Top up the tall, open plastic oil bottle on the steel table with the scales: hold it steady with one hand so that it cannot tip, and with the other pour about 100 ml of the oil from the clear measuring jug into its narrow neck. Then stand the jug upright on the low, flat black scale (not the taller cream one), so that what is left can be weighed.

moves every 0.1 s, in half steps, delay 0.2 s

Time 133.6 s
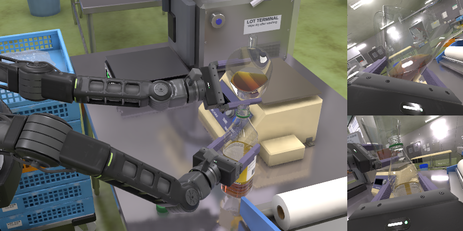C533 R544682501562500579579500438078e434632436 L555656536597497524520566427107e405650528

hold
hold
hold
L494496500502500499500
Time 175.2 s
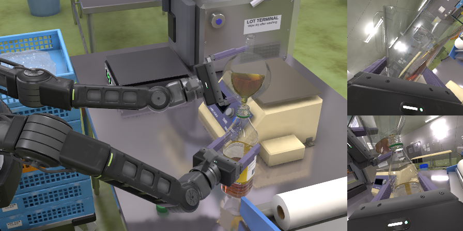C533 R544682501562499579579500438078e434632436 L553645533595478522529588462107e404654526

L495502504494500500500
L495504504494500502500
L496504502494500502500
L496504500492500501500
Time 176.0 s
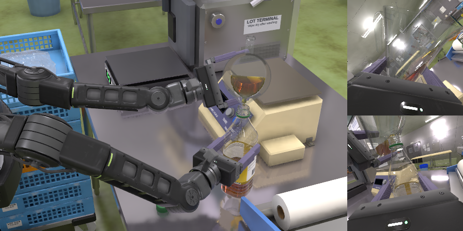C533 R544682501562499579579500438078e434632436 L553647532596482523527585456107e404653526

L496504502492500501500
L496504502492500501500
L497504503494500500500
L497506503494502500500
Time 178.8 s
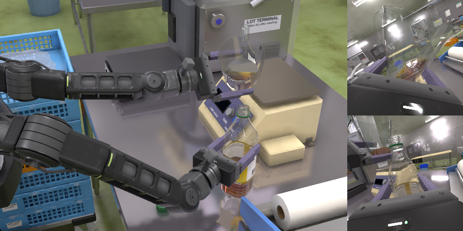C533 R544682501562499579579500438078e434632436 L550651541596499526521564426107e399646521

L461498563472500505500
L457500565472498505500e486484486
L456502567474496506500e491474493
L456504567476496505500e492472497
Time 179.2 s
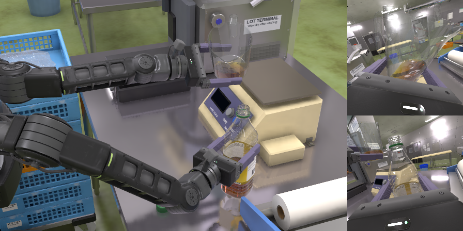C533 R544682501562499579579500438078e434632436 L542652555596510525518545413107e395644516

L455504566478498505500e493476499
L454504566478498505500e494472502
L454504568480496504500e498472505
L455504566482496503500e501474508
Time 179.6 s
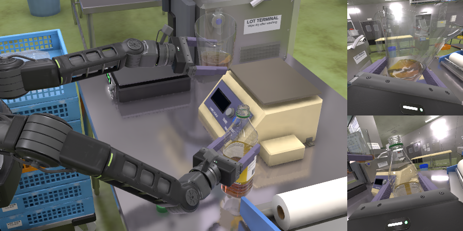C533 R544682501562499579579500438078e434632436 L533653570595519524518529406107e392640514

L455506566484494502500e505476511
L455508566484494502500
L455506566486496502500
L454506566486496502500
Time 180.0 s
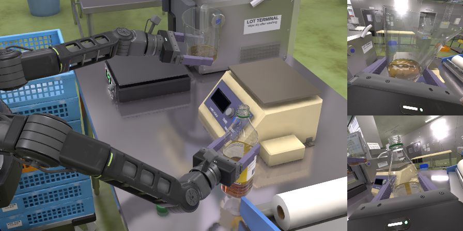C533 R544682501562499579579500438078e434632436 L523655584594524524521516404107e392634515

L454508566487494501500e509484518
L455510564490494502500e511490517
L455510564490496502500e515490520
L455510564492496501500
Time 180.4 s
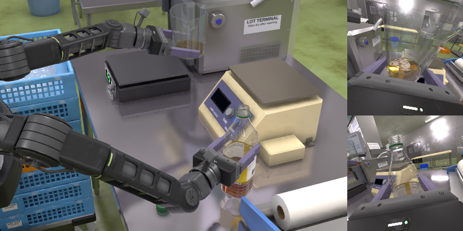C533 R544682501562499579579500438078e434632436 L513657598593528525524506403107e393629519

L455512564494494500500
L453512564496494500500e516498524
L453514564497494499500e518504523
L455516564500494500500e521508524
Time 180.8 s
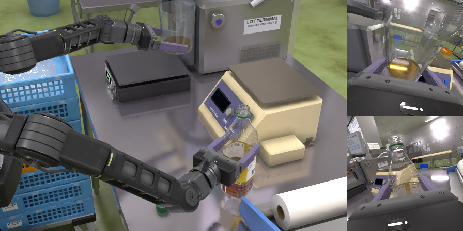C533 R544682501562499579579500438078e435632436 L504660612592530527528501404107e396627523

L456518563500494500500e521510526
L454520562500494500500e522512528
L454522562500494500500e523512530
L456524561500494500500e524514533
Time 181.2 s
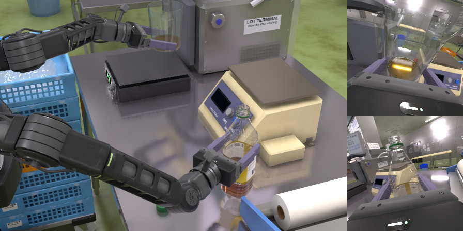C533 R544682501562500579579500438078e434632436 L494664626590531530532500405107e400628528

L456528561500494500500e524514538
L455532559500494500500e524520538
L459536558
L462540554500496500500
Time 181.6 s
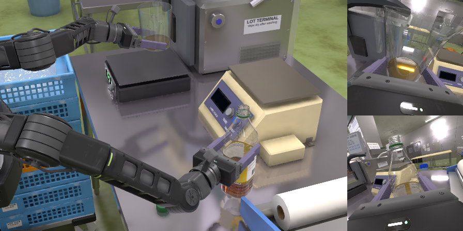C533 R544682501562500579579500438078e434632436 L485671640589531534536500407107e405631535

L466544548499494498500
L470548542
L479546532500498500500e514506540
L485542521500498500500e504464546
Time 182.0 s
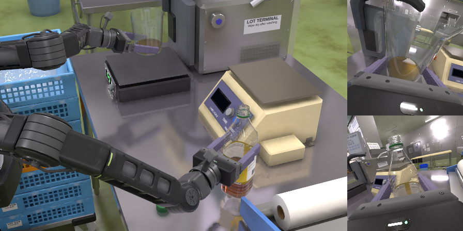C533 R544682501562500579579500438078e434632436 L478679650588531537539500408107e410635544

L489532511e495440552
L493520505e492448540
L496508502e495470524
L498502501e498488512
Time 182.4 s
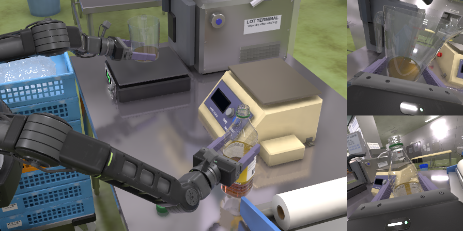C533 R544682501562500579579500438078e434632436 L475689655587530538540500408107e412630554

Le500496504
hold
hold
hold
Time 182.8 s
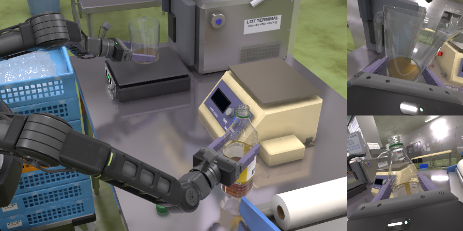C533 R544682501562500579579500438078e434632436 L475690655587531538540500408107e411626558

hold
L500498500
hold
hold
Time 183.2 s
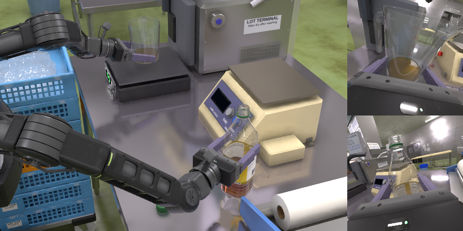C533 R544682501562500579579500438078e434632436 L475690655587531538540500408107e411626558

hold
L496500500e497492510
L496502500e496488512
L498506501e496484517
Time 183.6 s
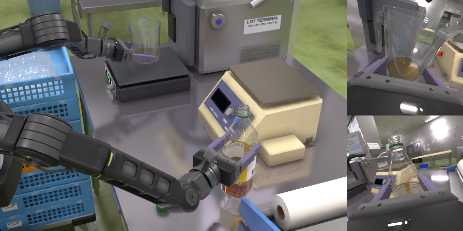C533 R544682501562500579579500438078e434632436 L475690655587531538540500408107e411626558

L498508501e495478524
L496510502e492476529
L498510501e491476532
L498510501e491478532
